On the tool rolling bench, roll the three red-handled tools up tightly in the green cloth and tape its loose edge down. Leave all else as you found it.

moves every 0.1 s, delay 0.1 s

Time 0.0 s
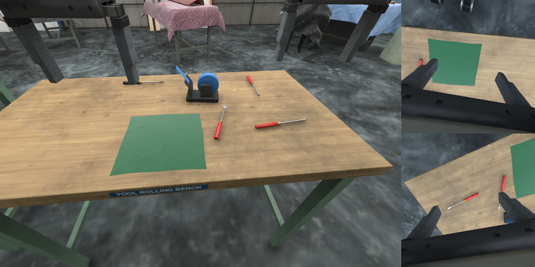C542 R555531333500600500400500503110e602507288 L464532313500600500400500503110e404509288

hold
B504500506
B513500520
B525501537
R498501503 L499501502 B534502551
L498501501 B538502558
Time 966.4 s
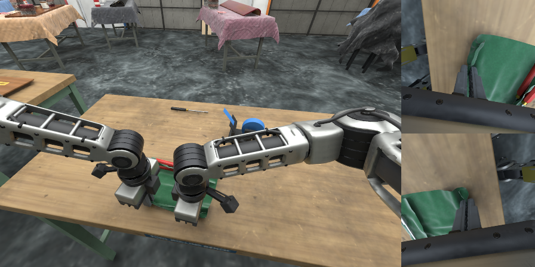C542 R500619298500600500477500403002e571551303 L469619306500600499526501596006e406530295

hold
L500500501
R500500500500501500495
R500500501
R500500501500500500500e500496500
hold
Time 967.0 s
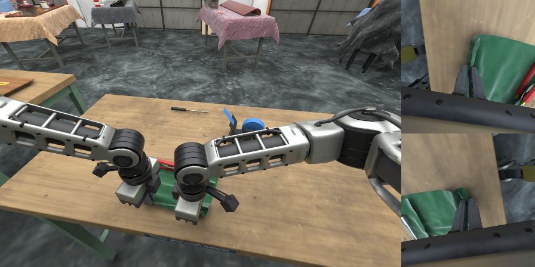C542 R501619299500600500476500403004e571551303 L469619307500600499526501596006e406529295

hold
hold
L500500500
hold
hold
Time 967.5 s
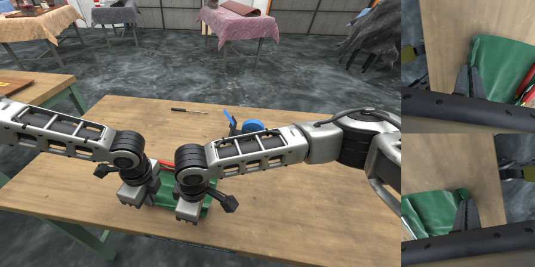C542 R501620299500600500477500403002e571551303 L469620307500600499526500596006e406530295

hold
R500497500 L500497500
R500493500 L500493500500499500500
R500491499 L500491499
R500492498 L500491499
R500492499 L500491500
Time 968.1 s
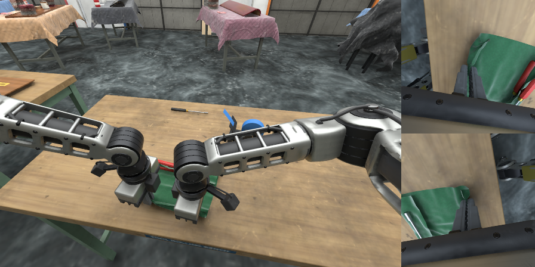C542 R501617298500600500477500403002e572550303 L469616306500600500526500597006e405529294

R500491499 L499490500500499500500
R500489499 L499490499
R499488499 L499489499
R500488500 L499488499500499500500
R500489500500501500500 L500489499
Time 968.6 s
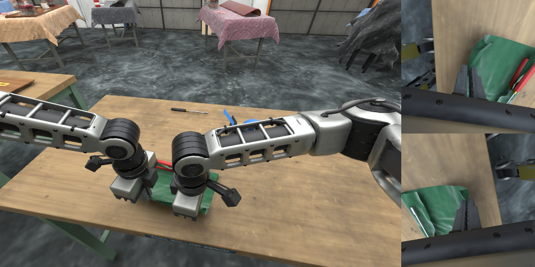C542 R500611298500600500477500403002e572547304 L468610306501600500524500597006e403526292

R500493500 L500493499
hold
hold
hold
hold
R501489501 L501491504
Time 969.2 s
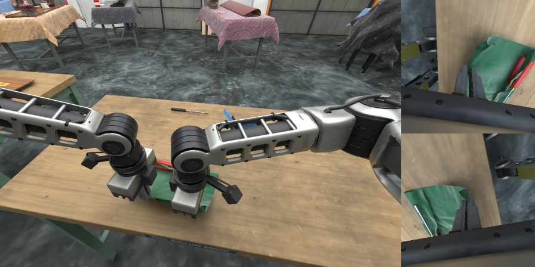C542 R500609298500600500476500403002e572546304 L468609306500600500524500597006e403525292

R501477502500499500500 L503482509500499500500
R502472507 L504478513
R503472513 L504478516
R504473519 L504479521e507488502
R506476522 L505481523
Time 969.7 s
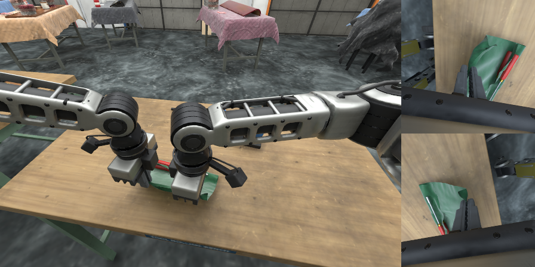C542 R501596302500600500477500403002e574539305 L470599312501600500523500597006e405519292

R507480524e506486500 L506484523
R507483525e505487500 L506486524
R507487528e503492500 L506489525
R508491530e502495500 L507492526
R508495529e501497500 L507496525e508498505
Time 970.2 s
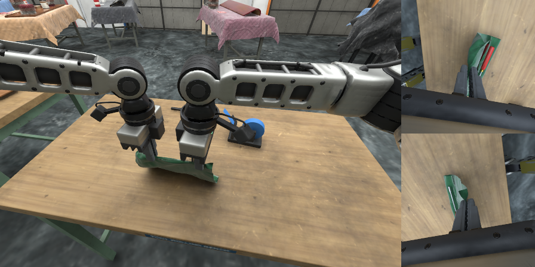C542 R505586317500600500477500403002e576533304 L473591326501600499523501597006e411517296

R507497526 L506498524
R506499522 L505499520
R506500519 L504501516
R504501511 L502501509
hold
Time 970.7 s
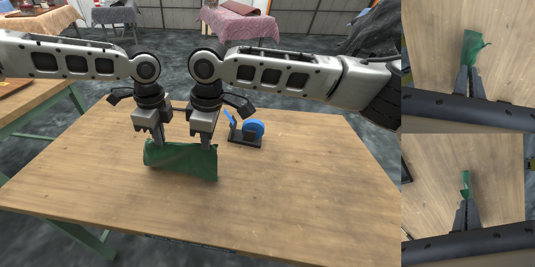C542 R508585329500600500477500403002e576533304 L476589337501600499523501597006e416518299

R500500500
hold
hold
hold
hold
R503503509499500500500 L502501511497500501500
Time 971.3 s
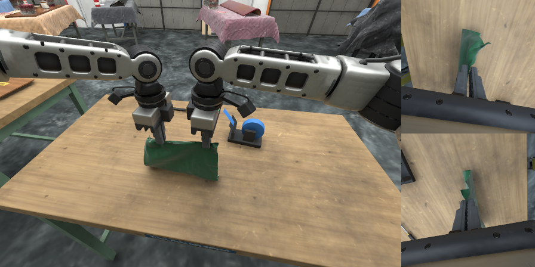C542 R508585329500600500477500403002e576533304 L476589337501600500523500597006e416517299

R505506520497500501500 L504502521494500502500
R506510525496500501500 L506506525493500503500
R506513526497500501500 L506510525492500503500
R506515525497500500500 L505513524492500502500
R505518522497500501500 L505516523492500502500
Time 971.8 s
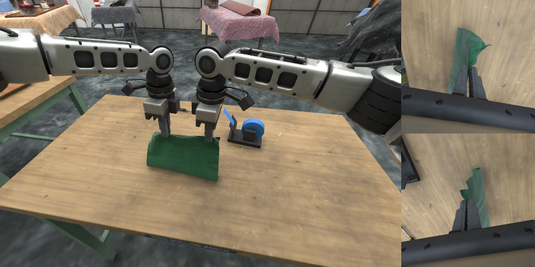C542 R511590341499600495476494403002e571536305 L478592348497599487523514596006e432524306

R504521518498500501500 L504519521493500502500
R503522514498500500500 L505520518494500502500
R502518510499500500500 L504517513
R501514507 L502515509499500501500
R501511504500500500500 L501512506
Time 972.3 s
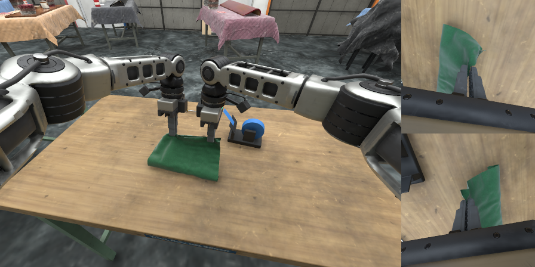C542 R512600349498600490476490403002e566542305 L481602358494597476523525594006e450536309

R501510503 L502511505499500500500
R501510503 L501511505
R501510502 L501512504
R500510501e499501500 L500511502
R500510501 L500510501
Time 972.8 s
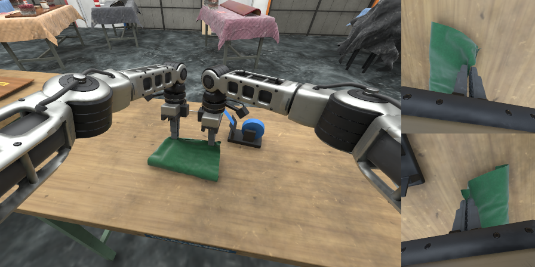C542 R513606350498599490477490403002e565544305 L481609360494596474523527594006e458542308

R501508501 L500510501
R501508500 L501510500
R500508500 L501509500
R499507500 L500509500
R500507500 L500508500e505503497
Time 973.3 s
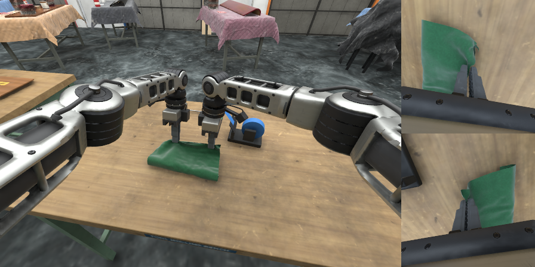C542 R513610351498599490476490403002e564545305 L481613360494596474523526594006e462546307

R500506500 L500507500e505502497
R500505500 L500506500e503503497
R500504501 L500506499e501503498
Le500502498
hold
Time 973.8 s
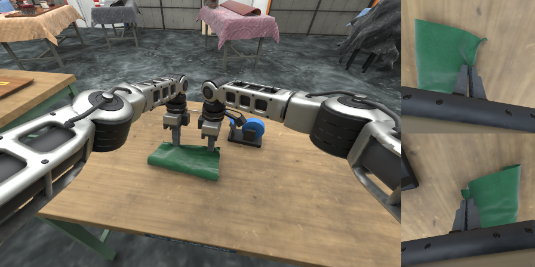C542 R513613351498599490476490403002e563547305 L481617360494596474523526594006e464547307

hold
hold
R500503500 L499502500503500500500
R500506500 L499504498505500499500
R500506500 L499503497505500498500
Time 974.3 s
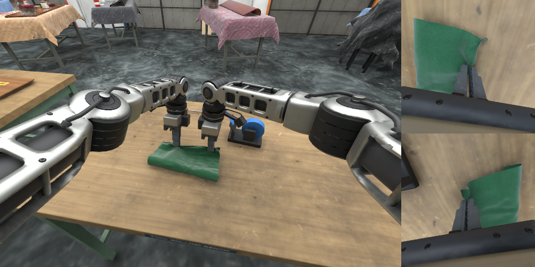C542 R513614351498599490476490403002e563548304 L481618360494597477523524594006e455544308

R501504500500500500514 L500502498505500498514
R501502500500500501507 L501500499504500499503
R500501500501500500500 L500500500503500499508
L500499501
R500498500501500500510 L499498500502500499504
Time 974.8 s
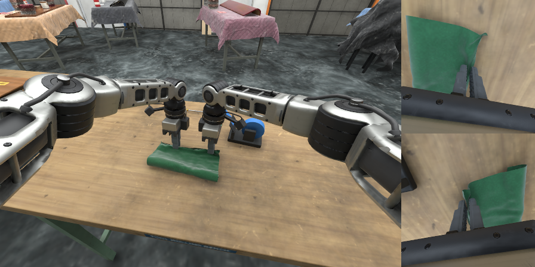C542 R513616351498600491477491403008e563548304 L481619359496599485523516596016e448540309

R500494499502500500500 L500494499503500499500
R499489498502500499505 L500489498503500499504
R498485496502500499500 L499485497503500499500
R499484494502500500500 L498483495503500499505
R502486487503500500500 L499486490503500499500
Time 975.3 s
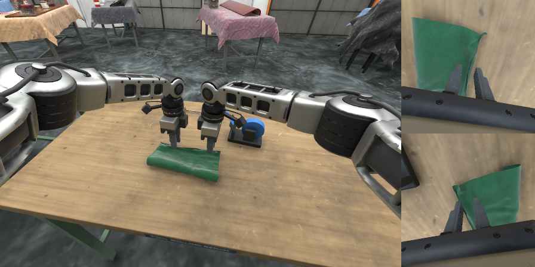C542 R512610349499600494477494403020e567545305 L481613358498600490524510597029e440534309

R505489478503500499500 L500490483503500499505
R508492472503500499500 L501493478503500500500
R510494471502500499505 L501494475503500500503
R510497473501500499500e521495495 L501497477502500499500
R510500477e518496495 L500499480501500499504
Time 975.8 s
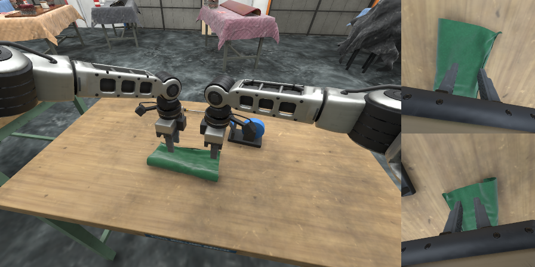C542 R516605336500600500476500403025e581542303 L481608347499600497524503597037e429527306

R509501480e516499495 L500501482501500500500
R509502481e514501495 L500503483501500500503
R509502482e515500494 L500504484501500499500
R509503484499500500503 L500505487
R505502491 L500504492501500500500
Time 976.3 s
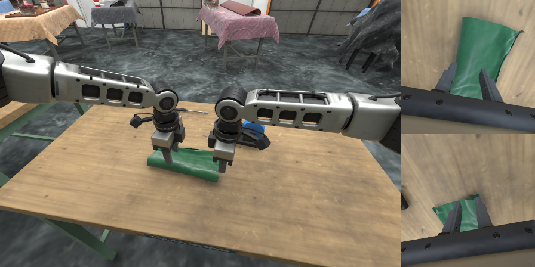C542 R522607326500600500476500403025e589543300 L481610338500600499523501597044e424526304

hold
R500500500500500500496
hold
hold
hold
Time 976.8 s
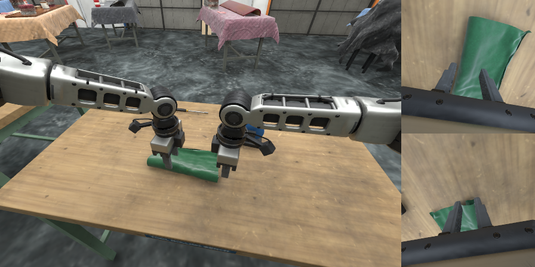C542 R523607324500600500476500403024e590543299 L481611336500600500523500597044e424526304

hold
L499505500
L499510500
L499511500
L500510500
L500508500
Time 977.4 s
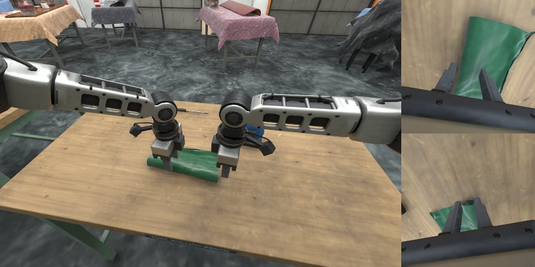C542 R523607324500600500476500403024e590543299 L481615336500600500524500597044e425528305

L500507499
L500507499
L500507500
L500506500
L500505500
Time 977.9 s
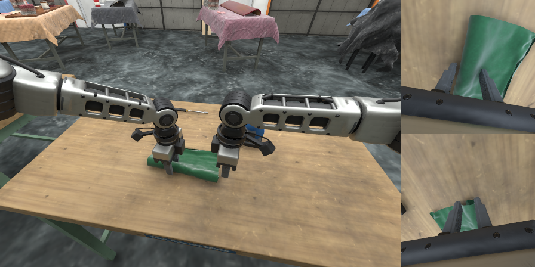C542 R523607324500600500476500403024e590543299 L481619336500600500524500597044e425531305

L500504500
hold
L501501500
L501500500500500500496
L500500500
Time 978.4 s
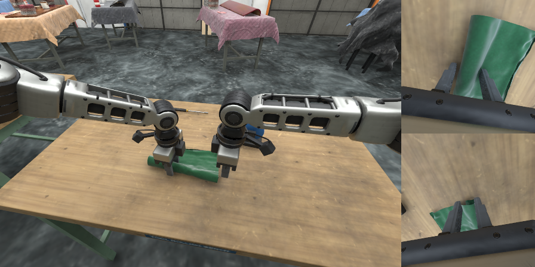C542 R523607324500600500476500403024e590543299 L481620336500600500524500597040e426531305

L500500500500500500497
hold
L500500500500500500496
hold
L500500500500500500496
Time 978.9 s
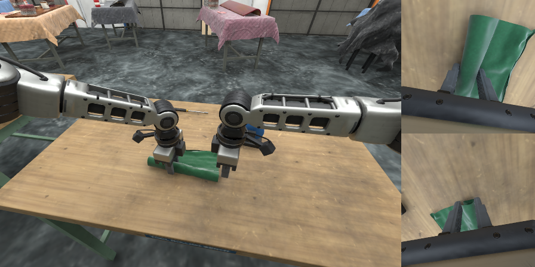C542 R523607324500600500476500403024e590543299 L481620336500600500524500597033e426531305

hold
L499501500499500500494
hold
L500501500500500500490
hold
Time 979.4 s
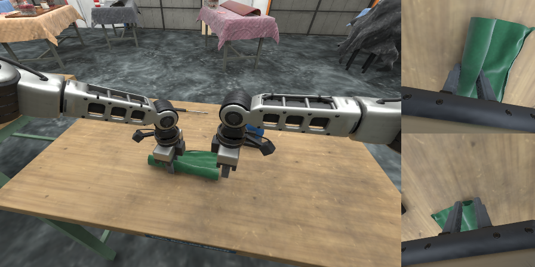C542 R523607324500600500476500403024e590543300 L481620336500600500524500597025e425531305

hold
R500500501
L500503500500500500492
hold
hold
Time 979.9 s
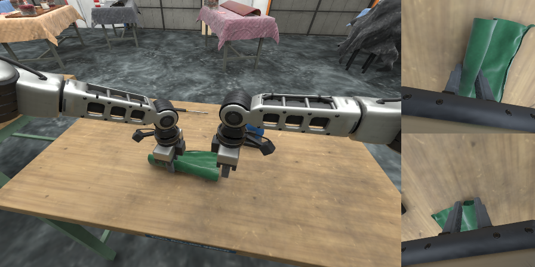C542 R523607324500600500476500403024e590543300 L481620336500600500524500597025e425531305

hold
L499502500500500500514
L499501500500500500506
L500501499
L500500498500500500497
L500500498
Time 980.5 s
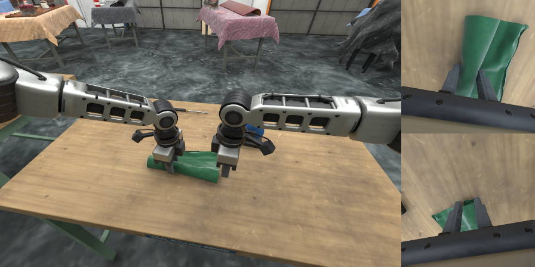C542 R523607324500600500476500403024e590543299 L481620336500600500524500597035e425531305

L500500498500500500503
hold
L500499499500500500503
L500499499
hold
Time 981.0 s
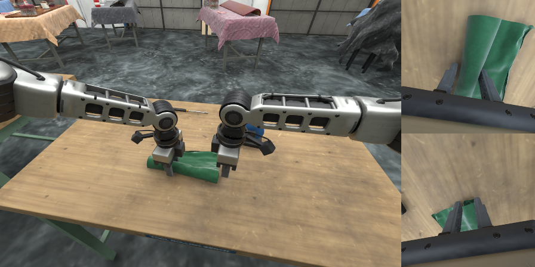C542 R523607324500600500476500403024e590543299 L481620335500600500524500597041e425531305

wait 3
L499501500500500500503
L498501501500500500494
hold
L500500502500500500495
L500500502
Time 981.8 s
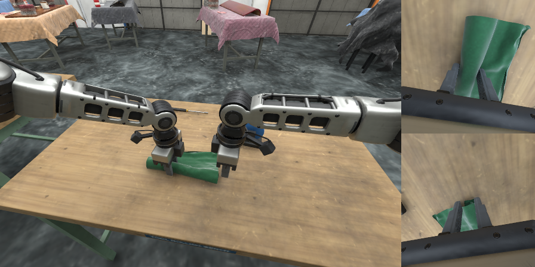C542 R523607324500600500476500403024e590543299 L481620335500600500524500597032e424531305

L500500502
hold
hold
L500500500500500500496
hold
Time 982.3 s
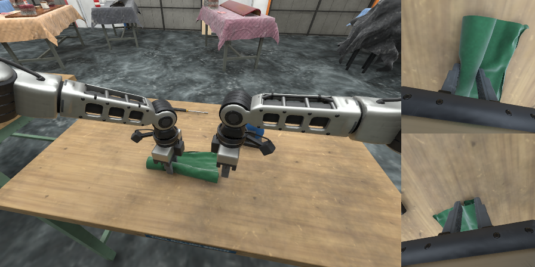C542 R523607324500600500476500403024e590543299 L481620336500600500524500597030e425531305

hold
hold
hold
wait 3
L500500499500500500505
L500500499500500500512
